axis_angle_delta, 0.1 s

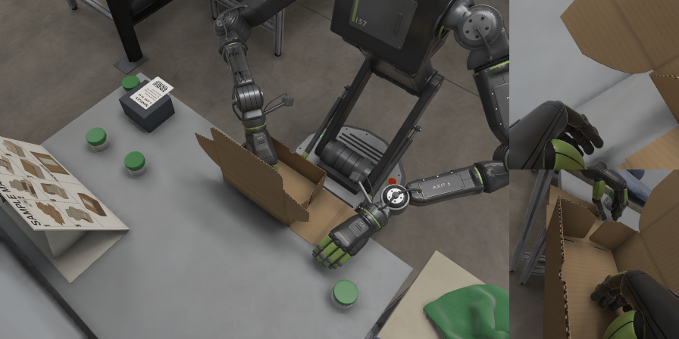R 481 -44 797, -1 1 -100, 53 85 0, 70, tips 14 3 124, 21 89 125, 5 87 124, -13 91 122, -27 93 108. L 584 221 804, 55 -23 -81, -82 8 -57, 15, tips 14 -33 124, 21 -63 125, 4 -63 125, -12 -63 122, -27 -65 109. Base. Camera 959 356 1801, -38 -36 -85, -66 75 -2

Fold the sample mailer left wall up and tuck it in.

right position: -0.1 -0.4 -1.0; rotation: -0.69 0.59 -0.41 1.2; gripper: 7.2; thumb: 0.2 0.1 0.0; index: -0.1 0.1 0.0; middle: -0.1 0.3 0.1; ring: 0.0 0.0 0.0; little: 0.0 0.0 0.0
left position: -1.0 -0.4 3.7; rotation: -0.59 -0.26 -0.77 0.5; gripper: 3.2; thumb: 0.3 1.3 0.1; index: 0.0 -0.5 0.0; middle: 0.0 -0.5 0.0; ring: 0.0 -0.5 0.0; little: 0.0 -0.5 0.0
base: 0.0 0.0 0.0
